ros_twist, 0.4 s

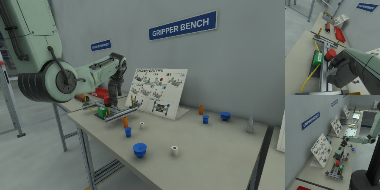R 554 83 953, -1 0 -100, 81 59 -1, 18, tips 19 37 149, 31 74 150, 8 75 149, -13 50 69. Base. Camera -126 -319 1193, 92 31 -26, 30 -95 -7

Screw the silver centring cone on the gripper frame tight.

twist: {linear: {x: 0.002, y: -0.001, z: -0.001}, angular: {x: 0.00, y: 0.01, z: -1.08}}
gripper: {position: 0.003}
thumb: {thumb_x: 0.002, thumb_y: 0.007, thumb_z: -0.002}
index: {index_x: 0.000, index_y: 0.000, index_z: 0.000}
middle: {middle_x: 0.000, middle_y: 0.000, middle_z: 0.000}
ring: {ring_x: -0.001, ring_y: 0.004, ring_z: -0.003}
cmd_vel: {linear: {x: 0.000, y: 0.000}, angular: {z: 0.000}}
